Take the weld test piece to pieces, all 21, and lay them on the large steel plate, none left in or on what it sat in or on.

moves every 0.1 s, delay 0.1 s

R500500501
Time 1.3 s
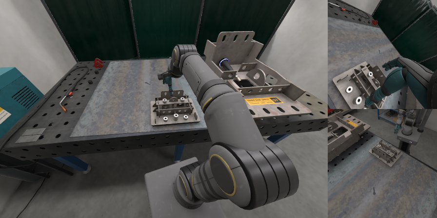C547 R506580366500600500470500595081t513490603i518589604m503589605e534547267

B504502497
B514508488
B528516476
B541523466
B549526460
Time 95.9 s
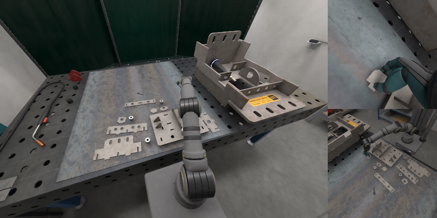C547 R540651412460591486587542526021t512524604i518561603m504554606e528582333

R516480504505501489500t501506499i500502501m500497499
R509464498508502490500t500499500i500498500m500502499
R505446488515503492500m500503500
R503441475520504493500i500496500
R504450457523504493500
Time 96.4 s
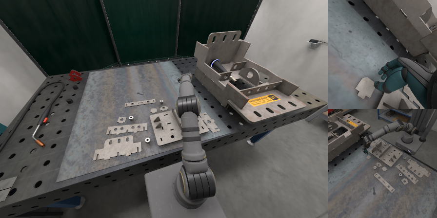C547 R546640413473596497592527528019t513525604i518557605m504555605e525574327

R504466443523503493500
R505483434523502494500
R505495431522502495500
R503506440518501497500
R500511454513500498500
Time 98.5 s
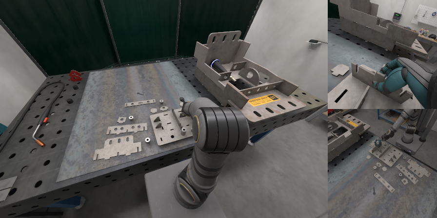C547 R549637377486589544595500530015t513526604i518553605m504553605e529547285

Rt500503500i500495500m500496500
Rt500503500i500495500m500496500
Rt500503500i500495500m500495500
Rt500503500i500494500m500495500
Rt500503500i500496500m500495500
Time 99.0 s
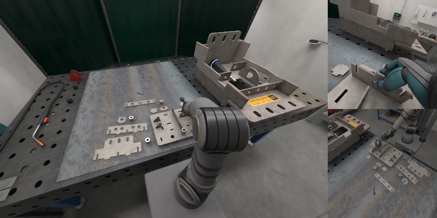C547 R549637377486589544595500530005t513530604i518546606m504547605e529547285

Ri499497498m500499499
Rt501511496i499492496m500498498
Rt502519492i499488494m500496497
Rt503521491i499487494m500494497
R500498501i498486494m500493497
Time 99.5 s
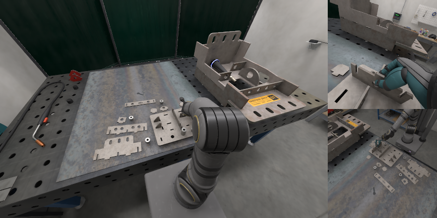C547 R549637377486589544595500530001t513531604i519544605m503545605e529547285

R500495501
R500491501t502520491
R500487500t502521491
R500482500
R499478499
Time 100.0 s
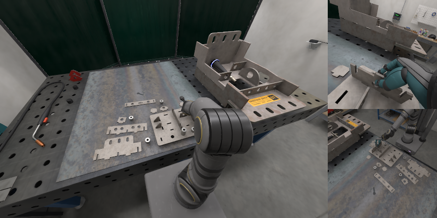C547 R549634377486589544596500530001t513531604i522543605m503545605e530547283

R500482500
R500490500
hold
Rt505521491i495487494
hold
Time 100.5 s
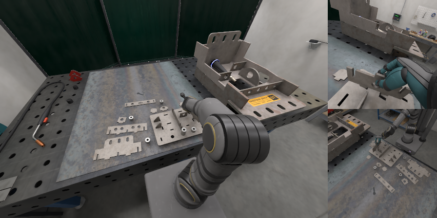C547 R549629377486589544595500530001t512531604i521542605m503546605e533547280

R500496500
R501485502500501502500
R502470507499501504500
R506456520498503507500
R509451535497504509500
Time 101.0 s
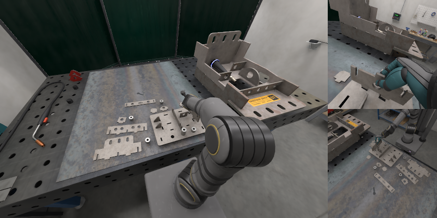C547 R549624378484588544596502529001t511531604i516544605m503545605e535547278

R511461553497506511500
R512475567497506512500e460516567
R514488577498506513500
R517499579498505514500
R516512576499505515500
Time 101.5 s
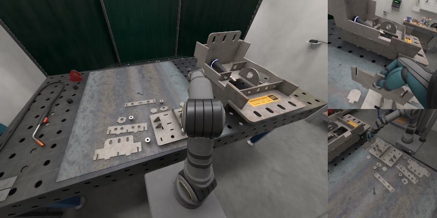C547 R554609404472587541596521519001t511531604i516544605m503545605e523555306

R514526568499506515500
R511546552499506515500
R508561536499506513500
R506564520500505511500
R503556509500504508500
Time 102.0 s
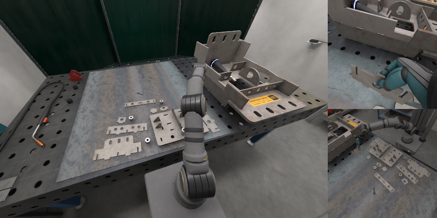C547 R558624428459581541591540511001t511531604i515544605m503545605e530575328

R505541502501503505500
R509530500
R515522499
R517520499t505516494i501489495m501495498
R513521499t501505498i501496498m500498499
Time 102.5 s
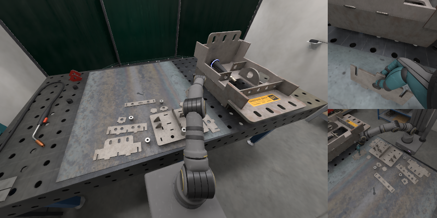C547 R561643431454578543588547508001t512531604i515544606m503545605e534583333

R506520499t498499500i500499499m500501500
R501515499t497499500i499499499m500502500
Rt497499500i499498499m500503500
Rt498500499i499497499m500504500
Rt498497499i500502498m500507500
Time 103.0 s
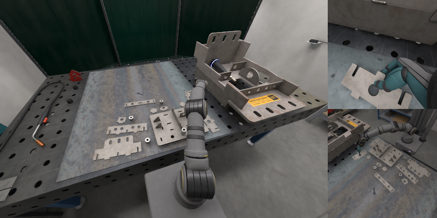C547 R564650431454578543588548508009t513527605i515551606m503546605e536586334

Rt498496499i501504498m500507500
Rt499496500
R500499500500500500500t500498500i503502499
Rt501501501m500501501
Ri503498500
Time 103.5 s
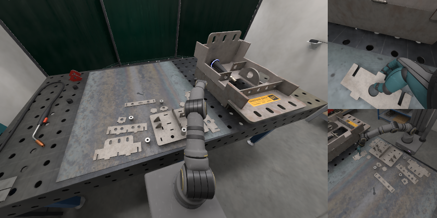C547 R564650431454578543588547508020t512522604i516557605m503553605e535586334

Ri502497500
R506499501500500498500
R517500502500500495500i500496500m501502501
R525497502501500491500i500496500
R526491502501500489500m501501500
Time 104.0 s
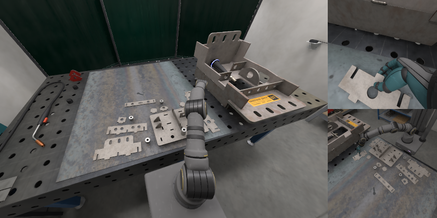C547 R566650431456579543589546508018t512524605i519556605m503554606e536587334

R518477499501494489500t500499500i499501500m500502500
R506461494499484491500
R493453485497473492500i499503500
R482458475495465491500
R474471466495461490500i500501500
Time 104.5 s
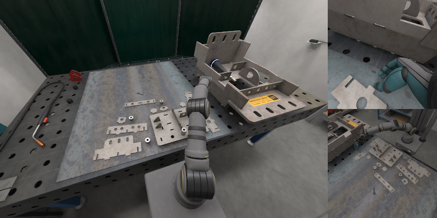C547 R572637428461586533591531528020t512523605i518555605m504556606e537577329

R469484461496459489500
R468493460498459489500
R468498459499459489500
R469500459500459489500
R468500459501459489500
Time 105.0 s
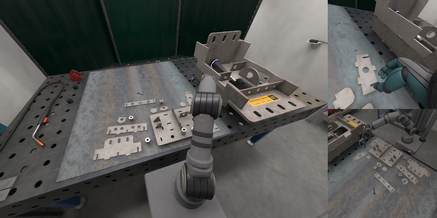C547 R560631412464593508566520572020t512523605i518556605m504556606e536562316

R468500458502459489500
R467500456504459490500
R467501453505459491500
R466501451506459491500
R468502454506463493500
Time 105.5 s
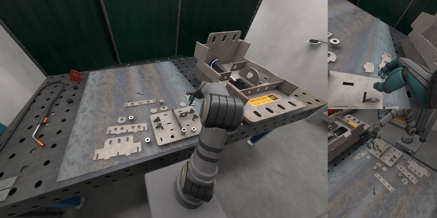C547 R546632392480598495512508599020t512523605i518556605m504556606e538552299

R473505461506470495500
R481506474504480497500
R490505487502489499500
hold
hold
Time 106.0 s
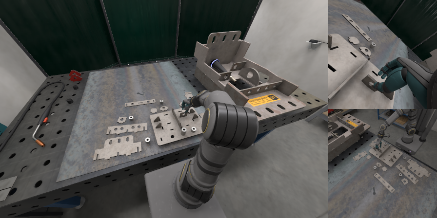C547 R536633377491600497471500596020t512523605i518556605m504556606e535548288

hold
R499511500499499500500
R498520501499498500500
R498520501
hold
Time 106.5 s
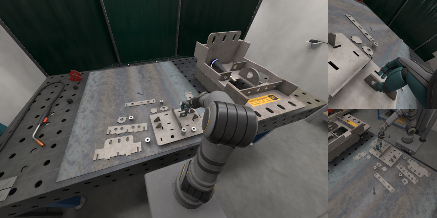C547 R535637376491600496469501595020t512523605i518556605m504556606e536549290

hold
Rt500504499i500498500m500496499
Rt500506499i500496500m500494499
Rt500506500i500496500
Ri500496500m500495500
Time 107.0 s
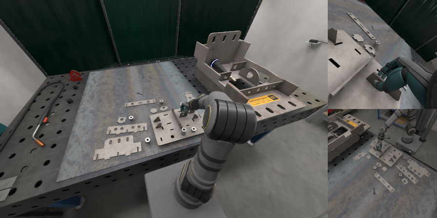C547 R535639377491599496468501595015t512526604i518554605m504553605e537549291

Rt500503500i500495500m500496500
Rt500504500m500496500
Rt500505500i500495500m500495500
R500500500i500495500m500497500
Rt500499500m500501500
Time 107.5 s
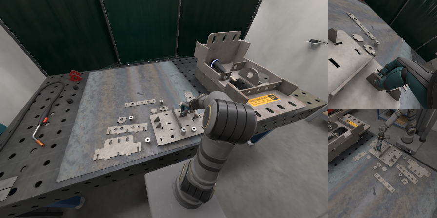C547 R535639377491599496468501595004t512531605i518548605m504547606e537549291

R500497500t501506498i499497499m500498499
R500493501t502512495i499495497m500496498
R500485501t502516494i499493497m500495498
R500481501i500492497
R500484500i500491496
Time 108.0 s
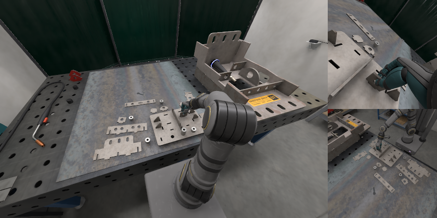C547 R535637377491600496468501595002t513532604i518547605m504547605e536549290

Ri499491496m500495497
Rt501513495
hold
hold
R497489507498500499500
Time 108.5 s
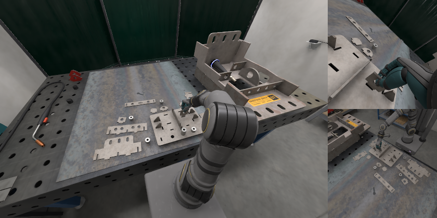C547 R535633376491599496468501595001t513533604i517547605m503546605e535548288

R492480517495500498500
R481477536489501496500
R472485552483501495500
R468499563479502494500
R470514562478502493500
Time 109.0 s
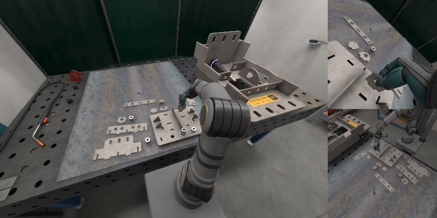C547 R529626387494599484469513594001t512533604i517547605m503546605e536551297

R477531548481502493500
R485543530485501494500
R493542516490501496500
R497533510
R497524512
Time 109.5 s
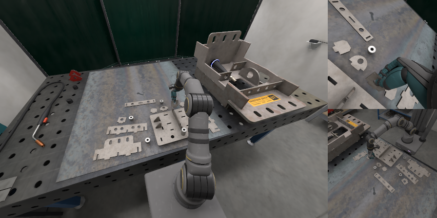C547 R520639405503590457473542587001t512533604i517546605m503546605e532572326

R496519515500500500500t500510496i500493497m500496498
R496518512t500504499i500497499m500499500
R498517506t500499500i500500499m500501500
R500512501t500498500i500500499
R501506500t500498500i500500499m500501499
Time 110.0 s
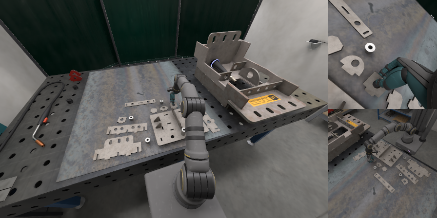C547 R519649409503589455474544586004t512532604i517549606m503548606e531581332

Rt500498500i500502500m500503500
Rt500495500i500505500m500506500
Rt501495500i500506500
Ri500505500
Ri500503500
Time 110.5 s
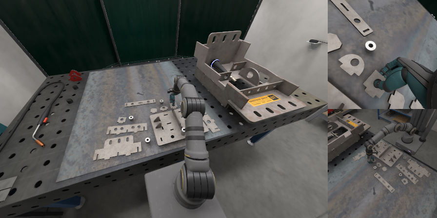C547 R519650410503590456474544586013t512527604i517553605m503553605e531581332

Rt500499500
R500499499t500499500
Ri500499500
Ri500498500
R500499500
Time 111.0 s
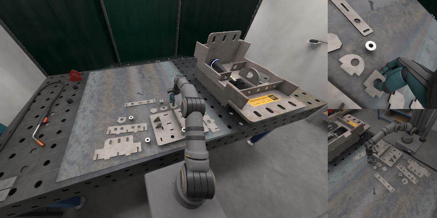C547 R519650409503590456474544586018t513525604i517556605m503554605e531581332

hold
Ri500498500
hold
R499499504503500501500
R497497513508500503500
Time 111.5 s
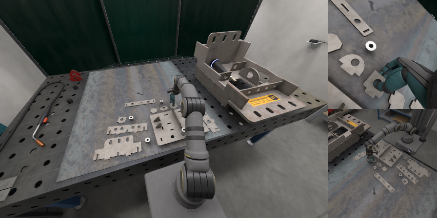C547 R519650409503590456474544586017t513525604i517554605m503554605e531581332

R497488517512500504500t500498500i501501500m500502500
R499472511512500505500
R507457497511501505500i500501500
R521447482510501507500
R536452467510500509500
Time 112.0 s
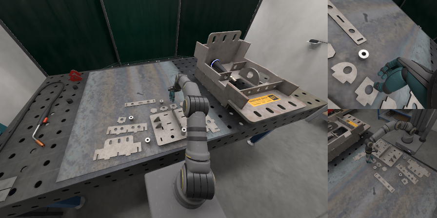C547 R519640413497596471472527592020t513523604i518555605m503556605e535571325

R549468456510500511500
R557486448510500511500
R561497446510500511500
R556504450509499509500
R543511461506499507500
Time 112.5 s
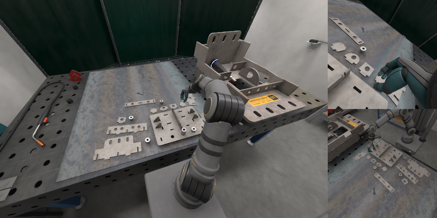C547 R538629396483597485470509595020t513523604i518555605m503556605e545556306

R527513475504499505500
R513510488
R505504496
hold
R500500501
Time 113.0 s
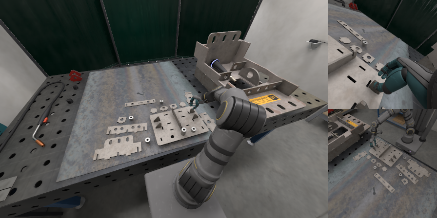C547 R550633385476597492468500595020t513523604i518555605m503556605e549554299

hold
R500504501
R502514502500502500500
R503522502
R502525502
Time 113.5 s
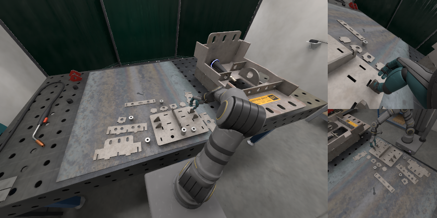C547 R550635385476597492469500595020t513523604i518555605m503556605e550555299

R500520501
R500512501
hold
R500501500
Rt500504500i500495500m500495500
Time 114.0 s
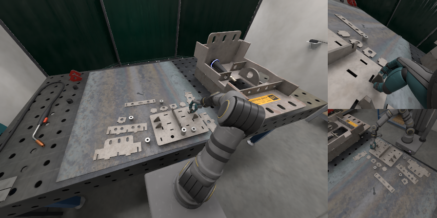C547 R551642386476597492470500595020t513523604i518555605m503556605e553557302

hold
Rt500504500i500495500m500495500
Rt500504500i500495500m500495500
Ri500495500m500495500
Rt500503500i500495500m500495500
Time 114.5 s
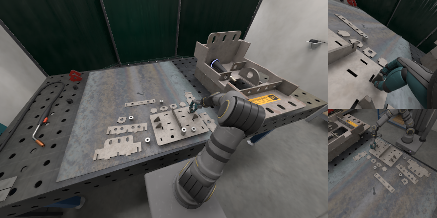C547 R551642386476597492470500595010t513527604i518549605m503550605e553557302

Rt500504500i500494500m500495500
Rt500502500m500495500
Rt500504499i500497498m500499499
Rt501510497i499494497m501498498
Rt501514495i499493496m501498498
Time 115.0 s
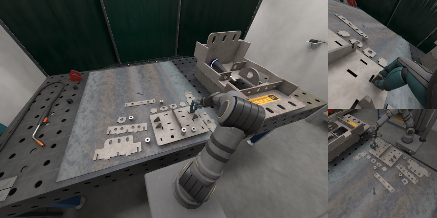C547 R551642386476597492470500595003t513529605i518544606m503545606e553557302

hold
R500498501t501513495i499491496m500495498
R500494501
R500489501
R500482501
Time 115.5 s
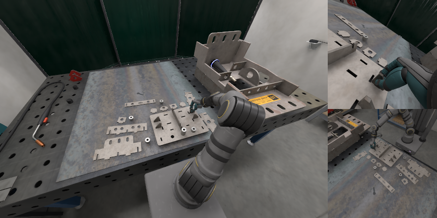C547 R551642386476597492470500595002t513531604i517545605m503545605e552557302

R500481501
R500487500
hold
R500499500
hold
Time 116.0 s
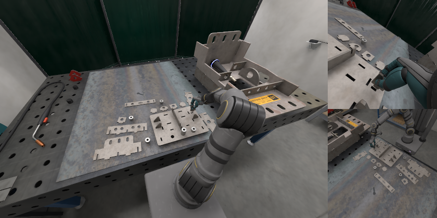C547 R551636386476597492470500595001t513531604i517545605m503545605e550555300

hold
hold
hold
R499500501
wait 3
R492499508498506500500
R483498517495514499500
R473498527492524499500
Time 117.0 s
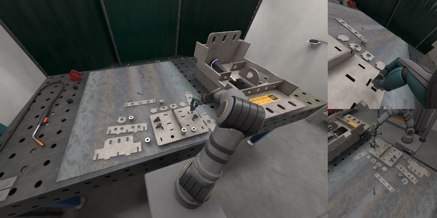C547 R550636387476597492471501596001t513531604i517545605m503545605e550555300

R469498532490531499500
R468499533489535499500
R468499532489537500500
R469499531489537502500
R469499530489537503500
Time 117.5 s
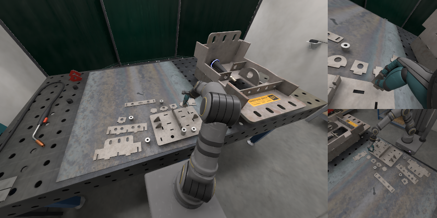C547 R536636401471595488522518596001t513531604i517545605m503545605e535557310

R469500529489537504500
R469500528490537505500
R469502529491537507500
R470505529492537508500
R470512529493537509500
